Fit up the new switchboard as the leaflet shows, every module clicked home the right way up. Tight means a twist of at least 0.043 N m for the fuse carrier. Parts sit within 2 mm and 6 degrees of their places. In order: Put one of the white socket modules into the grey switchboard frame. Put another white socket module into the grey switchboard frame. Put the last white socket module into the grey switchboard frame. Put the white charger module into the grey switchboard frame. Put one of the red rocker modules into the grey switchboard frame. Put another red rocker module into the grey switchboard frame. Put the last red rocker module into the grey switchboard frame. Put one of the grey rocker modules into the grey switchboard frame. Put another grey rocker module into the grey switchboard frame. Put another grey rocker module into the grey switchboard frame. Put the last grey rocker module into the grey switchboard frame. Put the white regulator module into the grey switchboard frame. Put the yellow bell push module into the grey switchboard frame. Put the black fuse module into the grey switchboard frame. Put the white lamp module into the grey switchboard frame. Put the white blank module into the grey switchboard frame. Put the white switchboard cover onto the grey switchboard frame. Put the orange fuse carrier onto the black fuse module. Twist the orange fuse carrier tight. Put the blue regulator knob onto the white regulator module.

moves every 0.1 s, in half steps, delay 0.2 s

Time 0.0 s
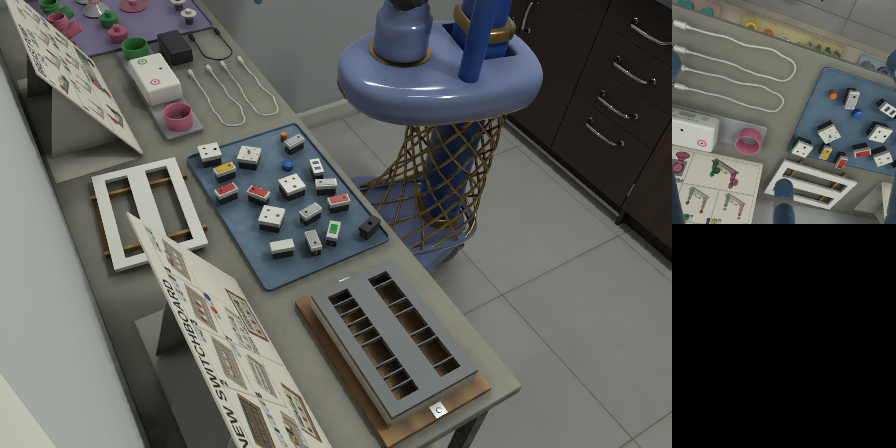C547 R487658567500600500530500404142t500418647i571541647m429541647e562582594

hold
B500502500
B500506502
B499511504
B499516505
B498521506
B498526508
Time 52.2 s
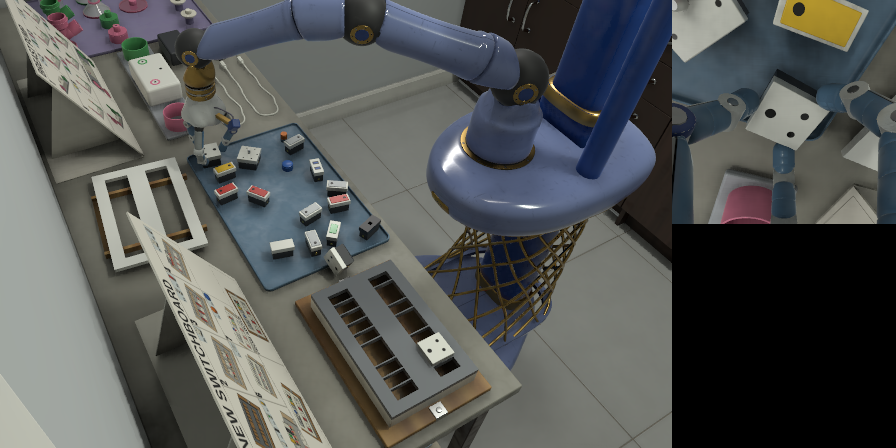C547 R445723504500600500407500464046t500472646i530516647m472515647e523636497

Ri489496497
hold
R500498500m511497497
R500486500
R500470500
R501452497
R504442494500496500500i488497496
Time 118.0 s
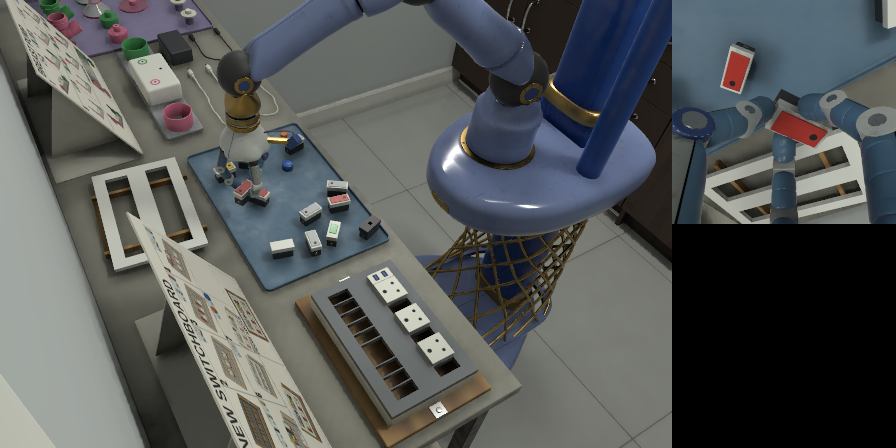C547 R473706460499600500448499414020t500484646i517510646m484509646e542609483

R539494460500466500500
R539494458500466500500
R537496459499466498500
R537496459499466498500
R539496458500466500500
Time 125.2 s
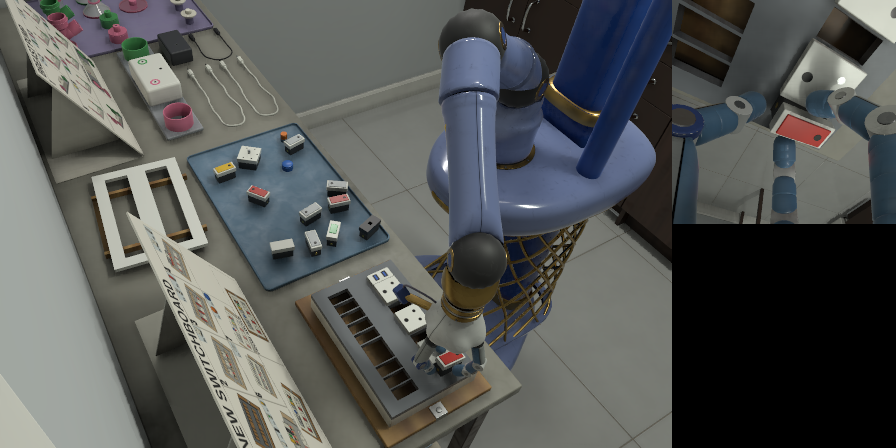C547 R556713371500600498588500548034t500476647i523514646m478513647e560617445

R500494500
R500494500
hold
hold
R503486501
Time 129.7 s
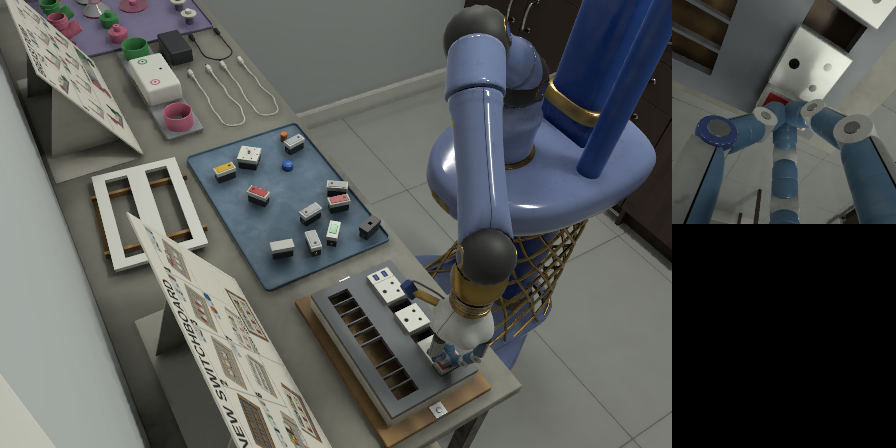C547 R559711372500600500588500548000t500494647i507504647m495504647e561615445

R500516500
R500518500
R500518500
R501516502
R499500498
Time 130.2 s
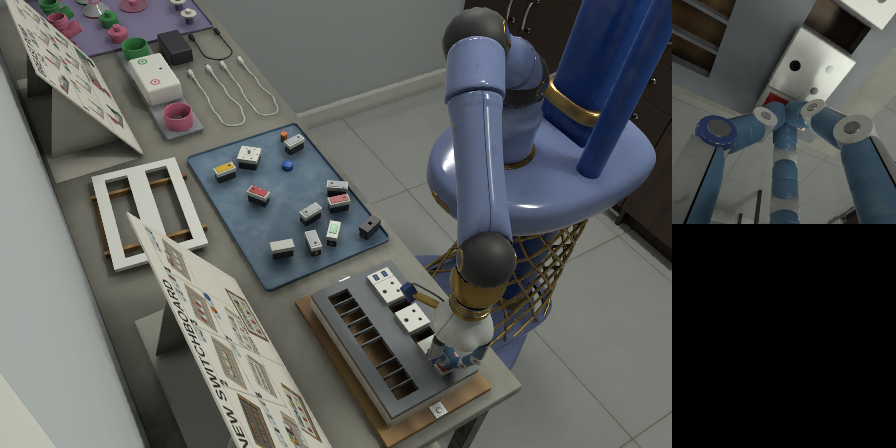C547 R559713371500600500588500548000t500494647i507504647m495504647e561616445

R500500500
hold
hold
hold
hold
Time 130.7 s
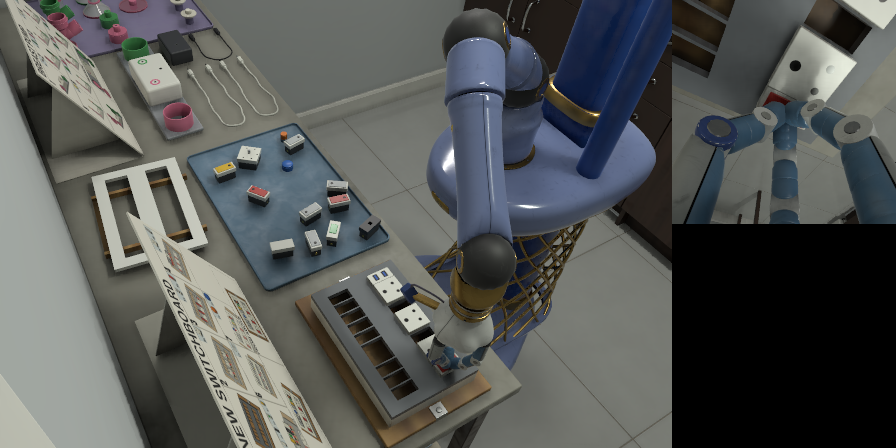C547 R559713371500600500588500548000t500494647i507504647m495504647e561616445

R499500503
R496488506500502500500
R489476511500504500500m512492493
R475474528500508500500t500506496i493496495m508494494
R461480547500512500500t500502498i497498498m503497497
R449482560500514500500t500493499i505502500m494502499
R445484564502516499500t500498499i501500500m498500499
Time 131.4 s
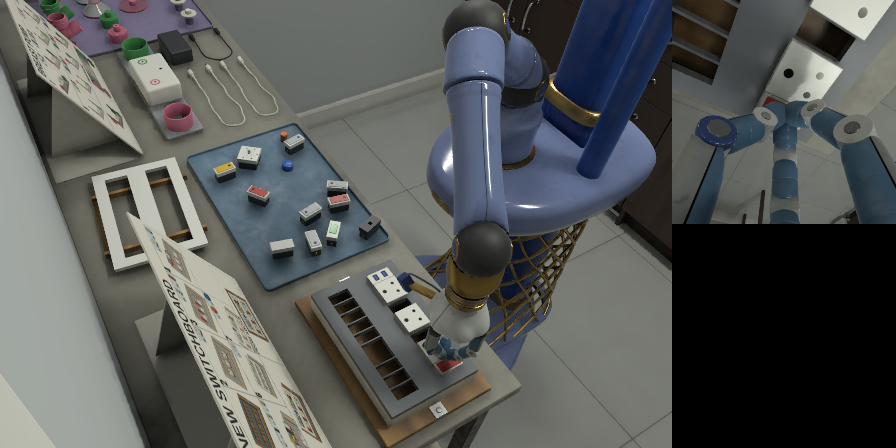C547 R556709375500600500589500545000t500494647i507504647m494504648e560613448

R442486568502518499500t500493500i505503500m494503500
R442490568500518500500t500497500i502501500m498501500
R443492570500518500500t500492500i507504500m493504500
R443494570502518499500t500489500i510506500m490506500
R441498570502518499500t500488500i511507500m489507500
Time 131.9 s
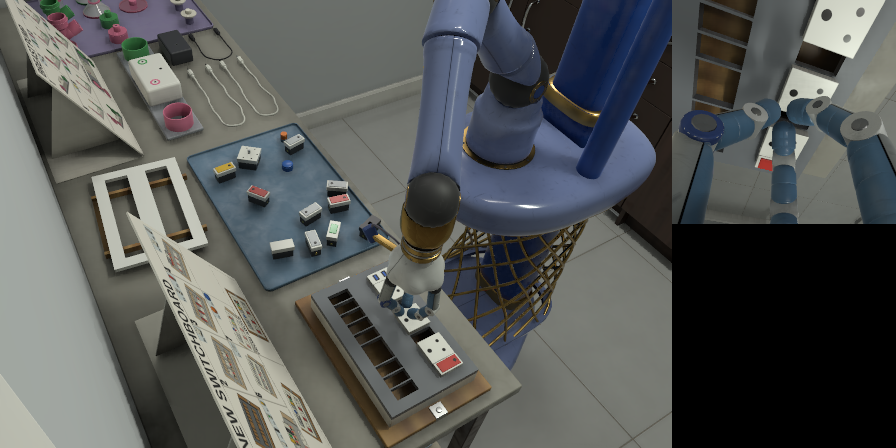C547 R541705393500600499595500530008t500487647i511506646m489506646e557604463

R441498570502518499500i508505500
R443498570502518499500
R444500569500518500500m498501500
R446504568500518500500
R444502569501520502500
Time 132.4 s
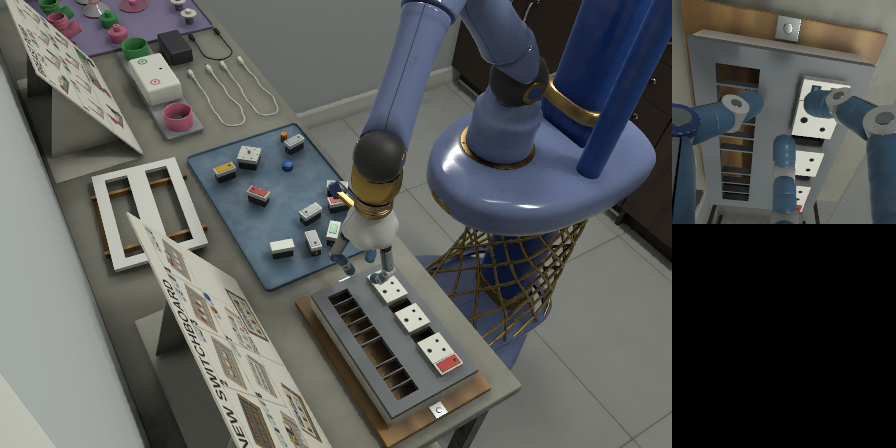C547 R525704412501600500599499513034t500475646i522513646m478513646e555600475

R445500571503518501500
R447500570502518499500
R443502572500518500500
R443502570500518500500
R444504567500518500500
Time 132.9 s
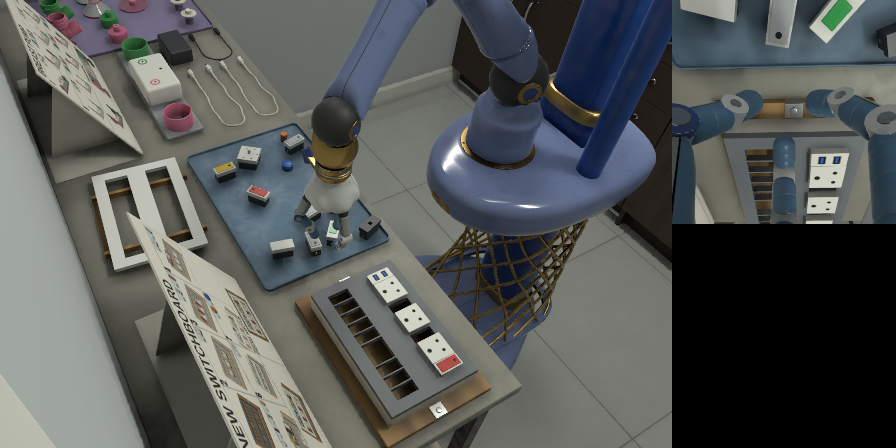C547 R510705432501600500600499495035t500474646i522513646m478513646e553599485

R442508568501518502500
R442510568501518502500
R442510568500518500500
R443510565502518499500
R443512565503518501500
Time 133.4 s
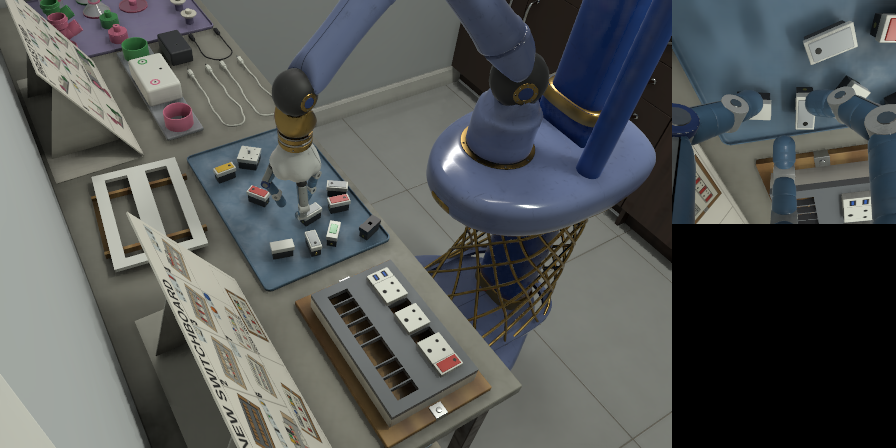C547 R494707451500600499597500477035t500474646i522513646m478513646e549601493

R443516565501518502500
R445520564501518502500
R456524551501514502500
R469528535501510502500
R480526519
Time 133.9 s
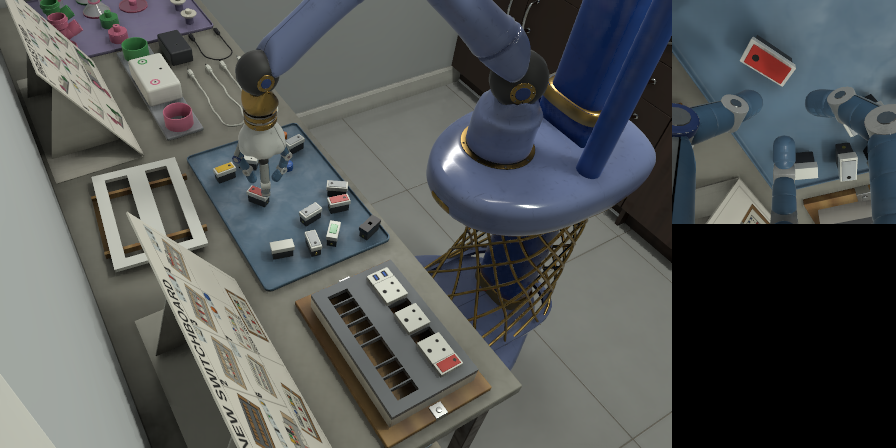C547 R478711470501600500592499461035t500474646i522513646m478513646e541608499

R490520508498502501500
hold
hold
hold
R502506499503500501500
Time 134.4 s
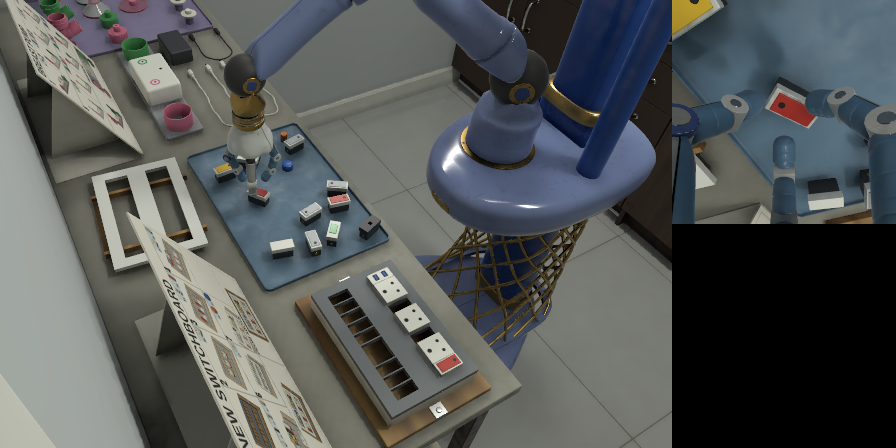C547 R473717475501600499590499456035t500474646i522513646m478513646e537612501

R502510499
R502514499
R502516499
R500516500
R500516500
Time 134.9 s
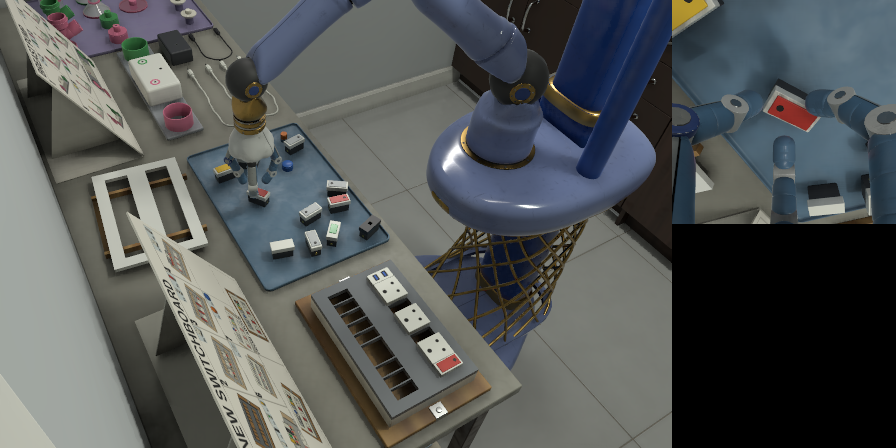C547 R473719475500600500590500456035t500474646i522513646m478513646e537612500

R500514500
R501508502
R503504501
hold
hold
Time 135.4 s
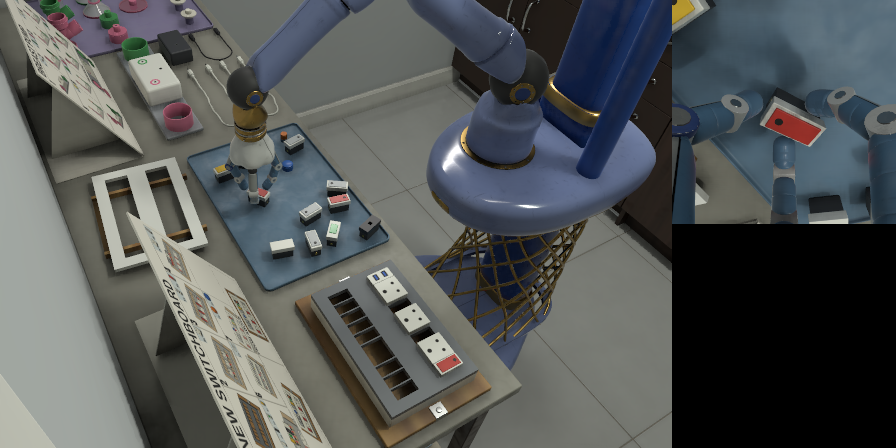C547 R473723475500600500590500456035t500474646i522513646m478513646e536614500

Rt500502500i498499500m502499500
Rt500505500i496498500m504498500
hold
Rt500505500i496498500m504498500
Rt500505500i496498500m504498500
Rt500505500i496497500m504497500
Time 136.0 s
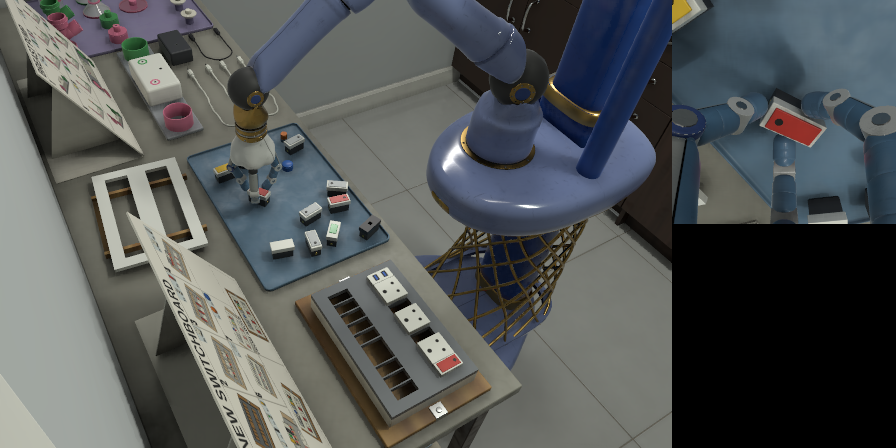C547 R474723475500600500590500456028t500479646i519511646m481511646e536614500

Rt500501500i499499500m501499500
Rt500503498i495497497m505497497
Rt500506496i491495495m509495495
Rt500507496i490495495m510494495
Ri491496496
R500496500t500506498m509495496
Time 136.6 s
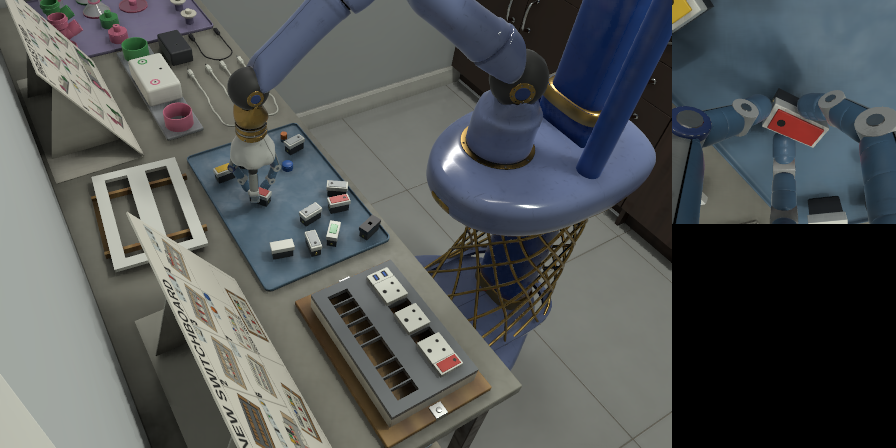C547 R474723475500600500590500456022t500482646i517509646m483510646e536614500

R499486498
R501470497
R502454499500502500500
R503444497500504500500
R516448482500514500500
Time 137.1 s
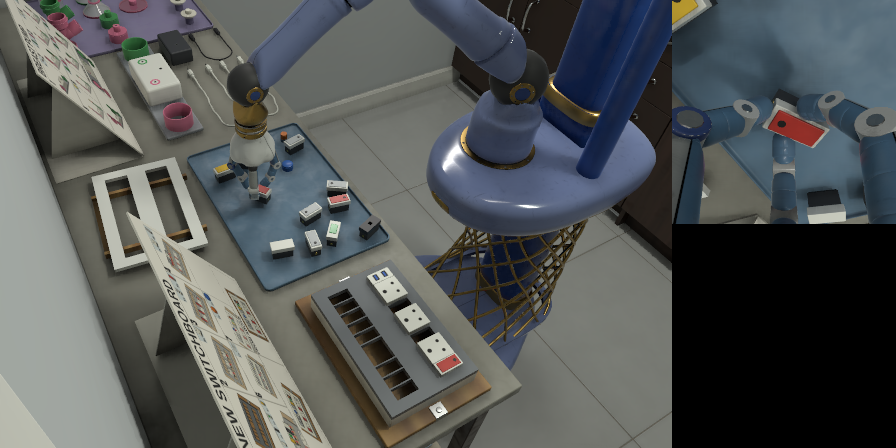C547 R474720475500600500590500456022t500482646i517510646m483510646e537613500

R532460463500526500500
R542472454502532499500
R543480452501534497500
R543486452499534498500
R543490454500534500500
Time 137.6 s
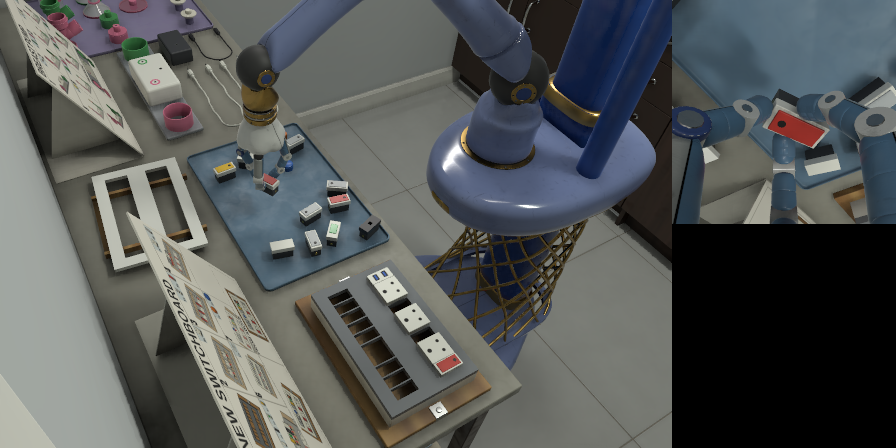C547 R480707468499600501581501441022t500482646i517510646m483510646e544604496

R543490454500534500500
R543492454499534498500
R542494456499532498500
R542496456500532500500
R543496454500534500500m510496496
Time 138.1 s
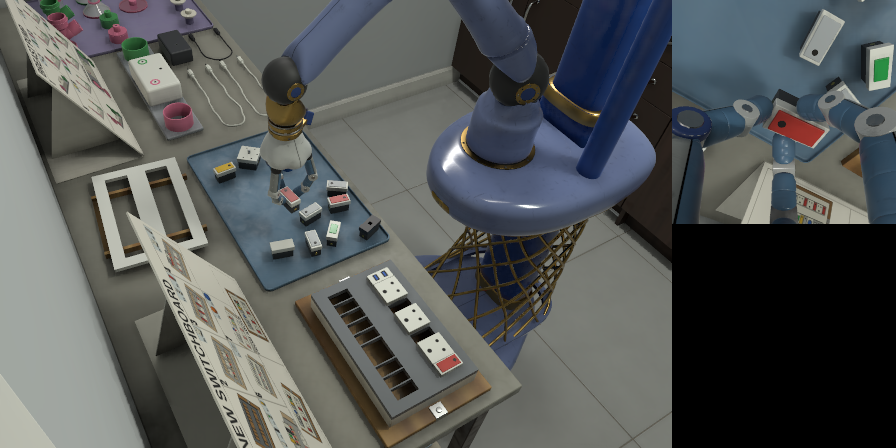C547 R492704454500600501557501418022t500482646i517510646m483510646e552599489

R543496454499534498500
R542496456499534498500
R542494456500534500500
R544496455500534500500
R542500454499534498500
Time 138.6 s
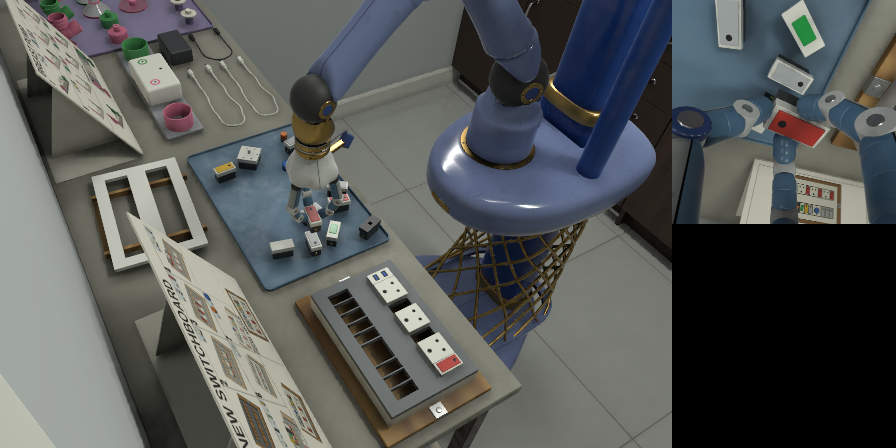C547 R504703441500600501527501404021t500483646i517510646m483510646e558596482

R541500452499532498500
R543498452500532500500
R541496452500534500500
R542498454499534498500
R542500454499534498500
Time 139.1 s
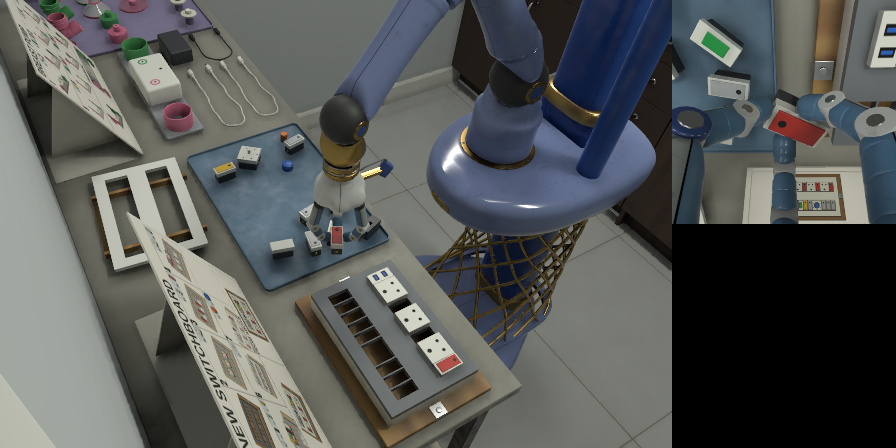C547 R516703428500600501495501400021t500483646i517510646m483510646e563595475

R542500454500534500500t500505498i490497496
R543500454500532500500
R543500454500532500500
R543502454500534500500
R543502454497534499500
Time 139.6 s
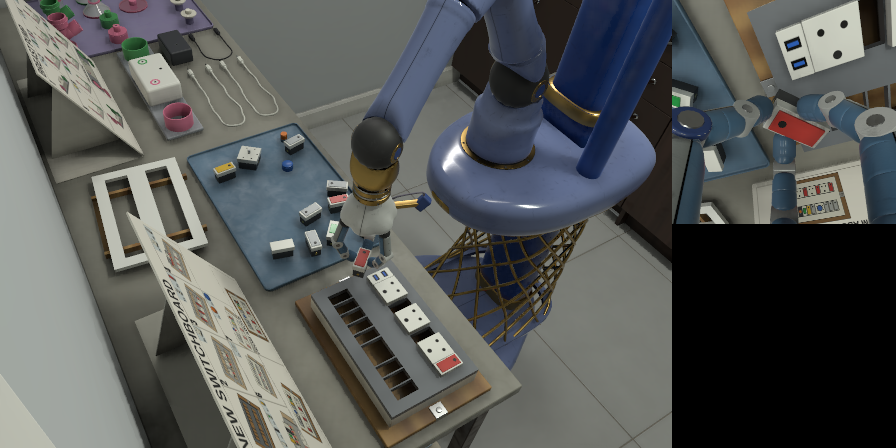C547 R527703415501600501463501407021t500483646i516510646m483510646e568595468

R543502454497534499500
R543502454500534500500
R543502454500534500500
R543504454500532500500
R543504452500532500500
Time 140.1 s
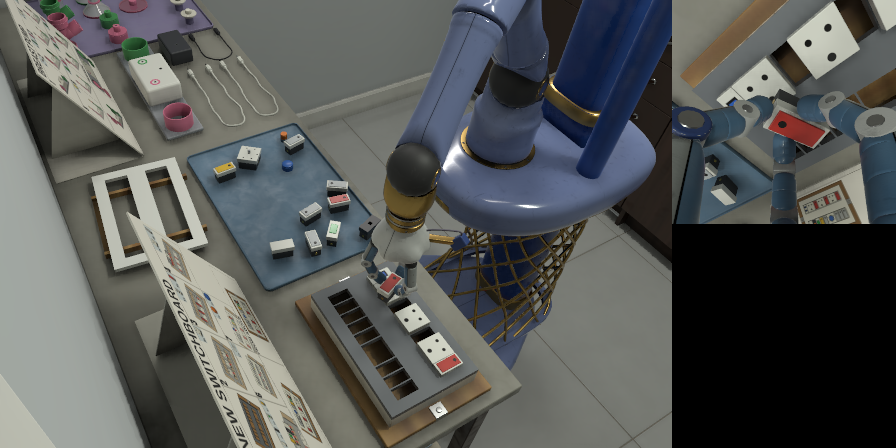C547 R539704401501600500434501425021t500483646i516510646m483510646e573597461

R542508454499532498500
R537508463497528499500
R528510473498522501500
R515512483498512501500
R506514493500504500500
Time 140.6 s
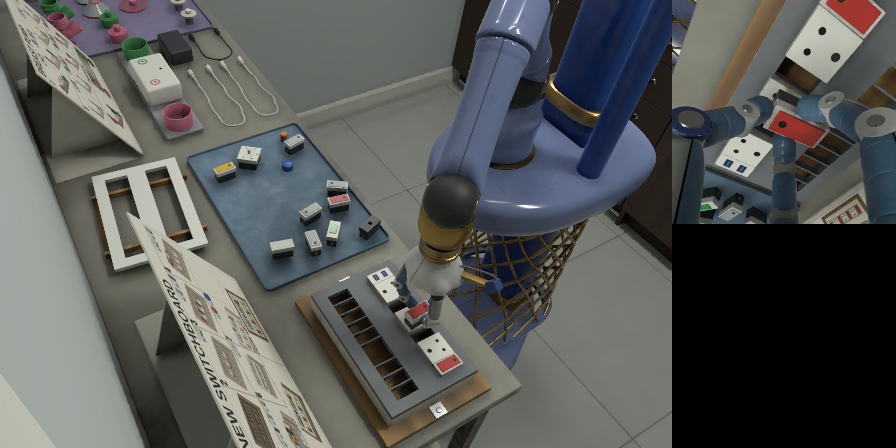C547 R551705389502600500415502448021t500483646i516510646m483510646e577600453

R502510499500502500500m511496495
hold
hold
hold
hold
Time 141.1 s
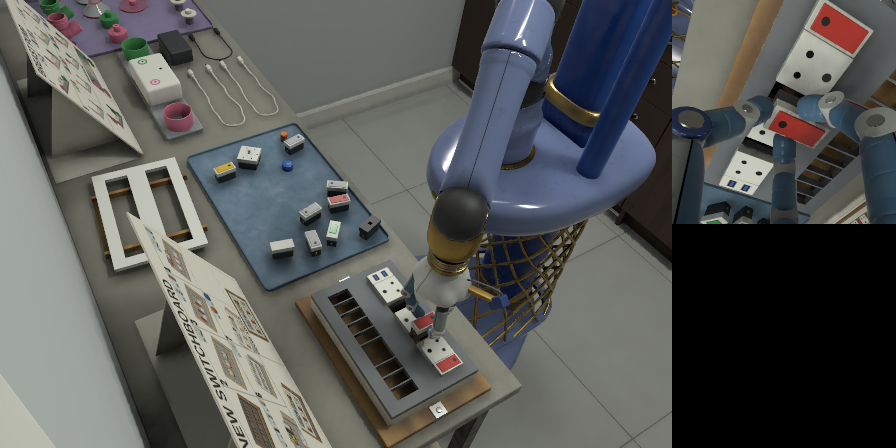C547 R553708387501600500412501453021t500483646i516510646m483510646e578601450

R501500502500504500500
R503500501
R503500501
R503502501
R503504501
R500506500
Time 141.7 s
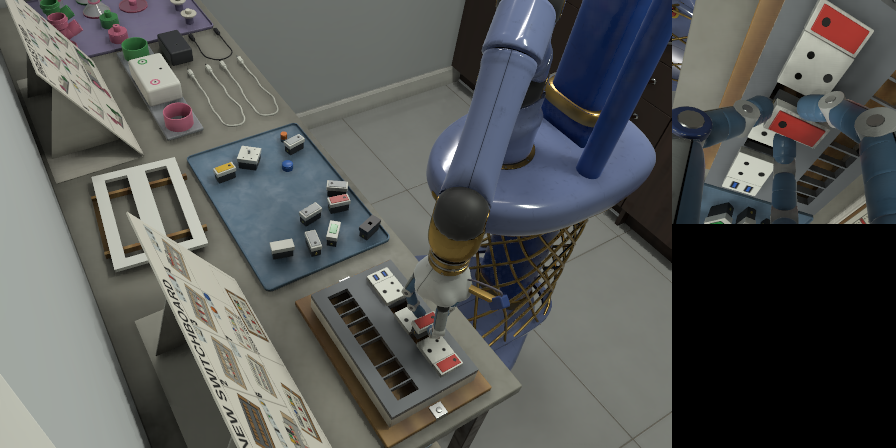C547 R553708387501600500411501455021t500483646i516510646m483510646e578601451

R498506501
R498506501
R501508502
R500508500
R500506500
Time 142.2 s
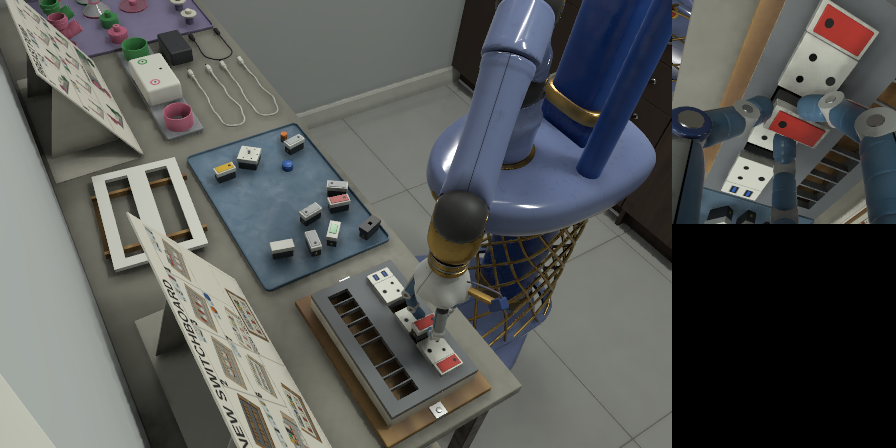C547 R553710387501600500411501455021t500483646i516510646m483510646e578602450

R500504500
R500506500
R500506500
R501508502
R501506502
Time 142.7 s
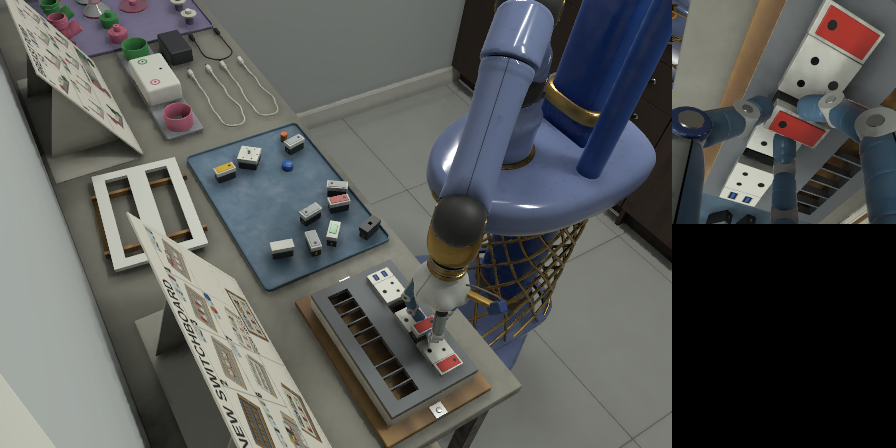C547 R553712387501600500411501455021t500483646i516510646m483510646e578602449

hold
hold
Rt500503499i492498497m509497496
Rt500501500i497499499m503499499
Rt500499500i501500500m499500500
Rt500499500i501501500m499501500
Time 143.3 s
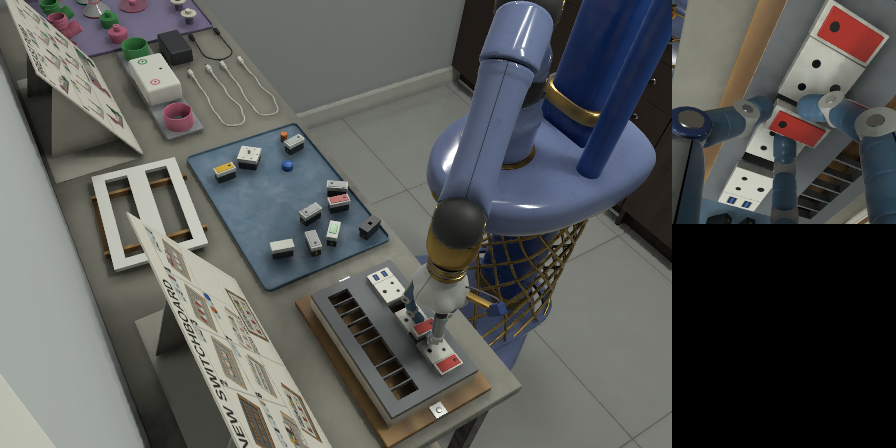C547 R553713387501600500411501455022t500483646i517510646m483511646e577603449

Rt500498500i501501500m498501500
Rt500497500i502502500m498501500
Rt500496500i503502500m497502500
Ri503502500
Rt500497500
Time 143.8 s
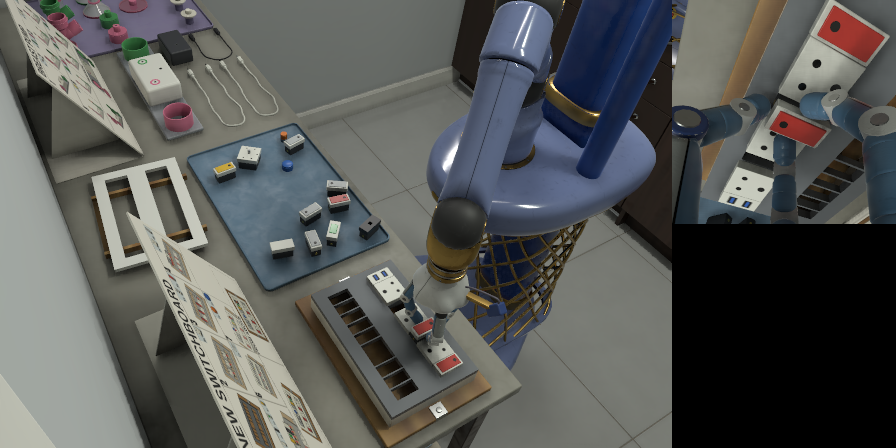C547 R553713387501600500411501455027t500480646i519511646m481512646e577603449

Rt500497500m499500500
R500498500
R500496500
R500494500
R500494500
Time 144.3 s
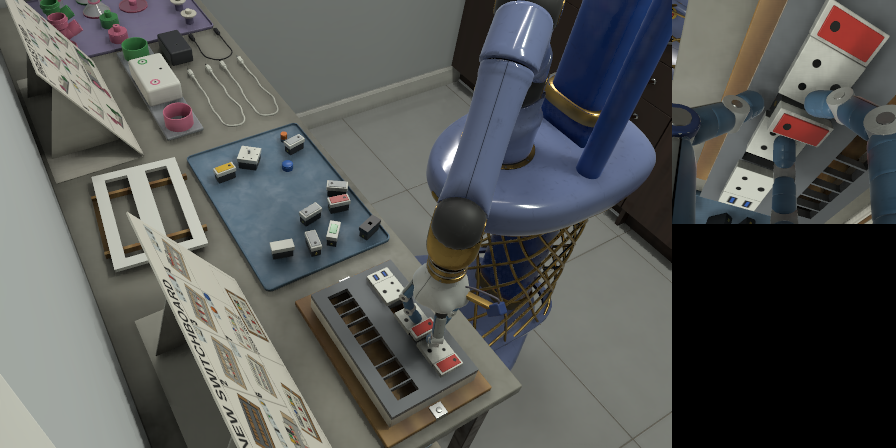C547 R553713387501600500411501455034t500475646i522513646m478513646e577603449

hold
hold
hold
R497490499
R492480497
R487478495
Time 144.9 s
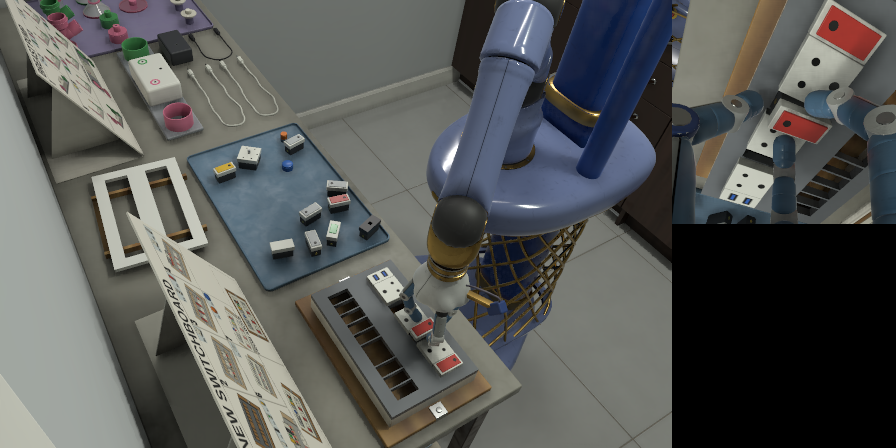C547 R553712387501600500411501455034t500475646i522513646m478513646e578602449

R486484493501500502500
R490492496
hold
hold
R500500500t500502500i498499500m502499500
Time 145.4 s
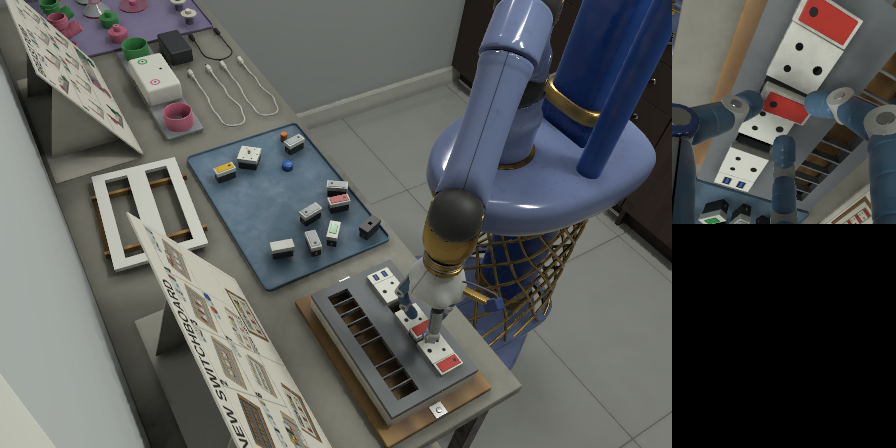C547 R550708386500600500411500455034t500475646i522513646m478513646e577602450

Rt500504500i496497500m504498500
hold
Rt500504500i496497500m504497500
Rt500504500i496498500m504497500
Rt500504500i496498500m504497500
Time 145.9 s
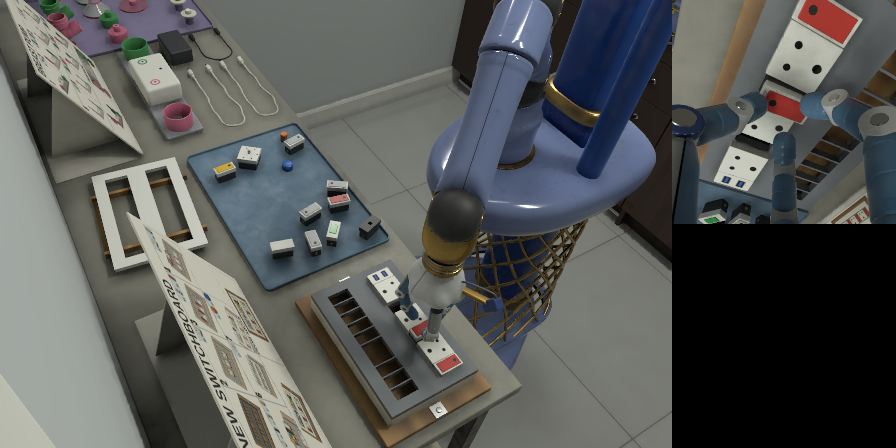C547 R550708386500600500411500455027t500478646i518511646m482511646e577602450

Rt500504500i496498500m504498500
Rt500504500i496498500m504498500
Rt500504500i496498500m504498500
Rt500504500i496497500m504497500
Rt500504500i496497500m504497500
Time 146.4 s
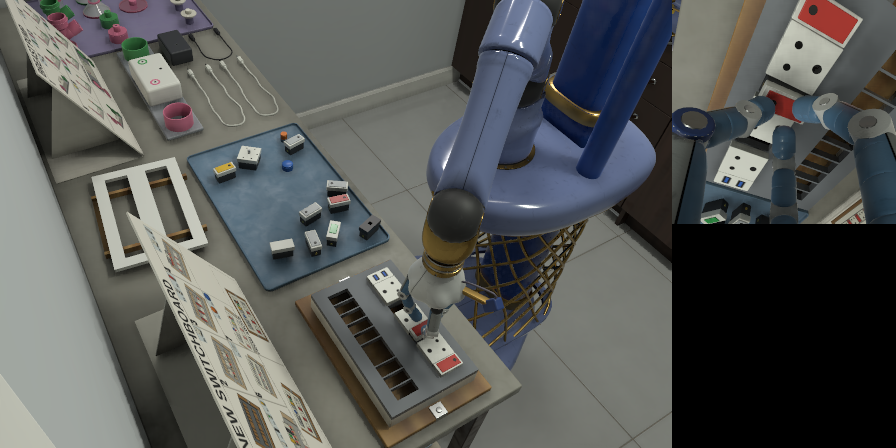C547 R550708386500600500411500455014t500484646i513508647m487508647e577602450

Rt500504500i496497500m505497500
Rt500504500i495498500m505498500
Rt500504500i495498500m505498500
Rt500504501i495498500m504498500
Rt500505500
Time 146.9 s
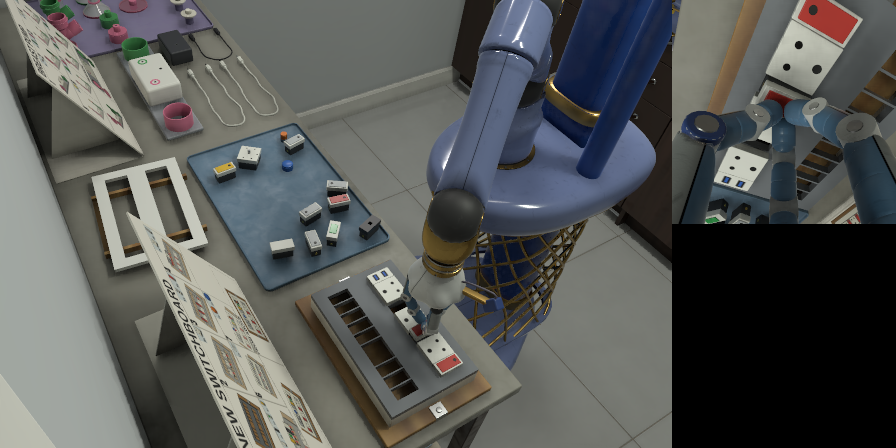C547 R550708386500600500411500455002t500490646i508504647m493504647e577602450

Rt500502499i496497498m505497498
Rt500507496i490494494m510494494
Rt500509495i487492492m513492492
Rt500510495m513493492
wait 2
R500502500
R500506500
R500508500
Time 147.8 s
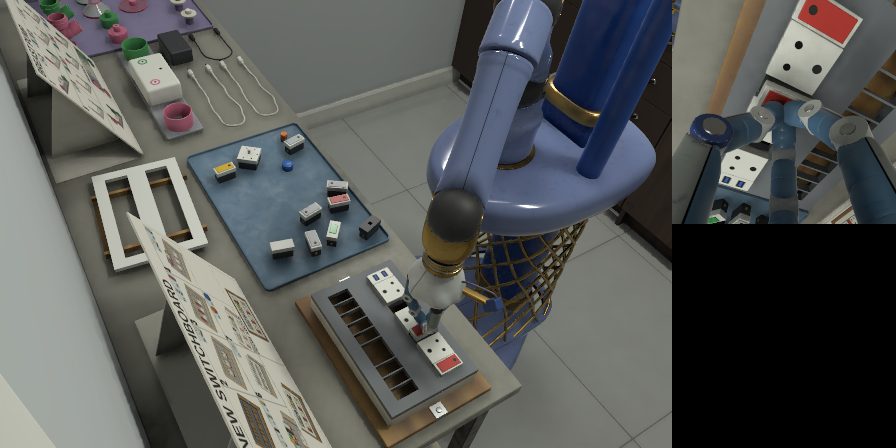C547 R550708386500600500411500455000t500493647i506503648m494503648e577602450

R500508500
R503508501
R503508503
R503510503
R501510502
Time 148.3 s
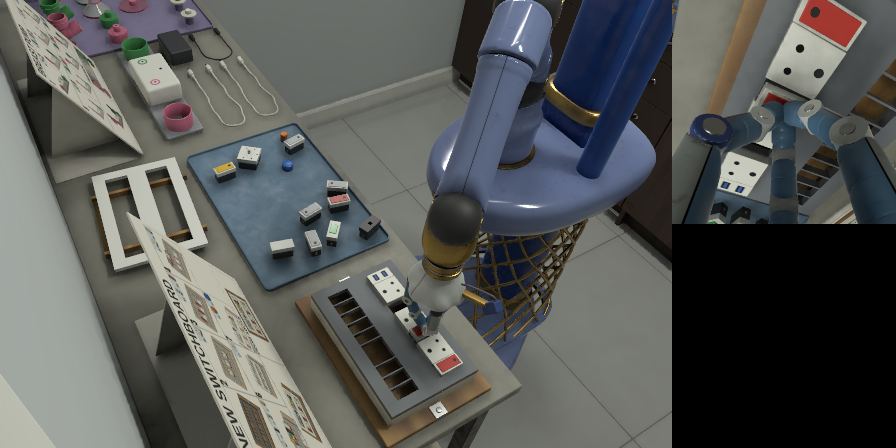C547 R551710386500600500411500455000t500493647i506503648m494503648e577603449

R501508502
R501508502
R500510500
R500514500
R500514500
